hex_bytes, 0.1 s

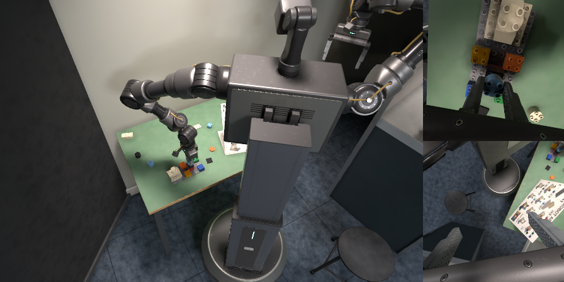R 492 596 914, -10 98 -19, -89 0 45, 110. L -102 1208 899, 0 100 0, -50 0 86, 30. Base. Camera 2022, 1 76 65, 100 -1 0

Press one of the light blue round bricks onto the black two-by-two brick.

800800800800800800000800800800800800800FFF800800800
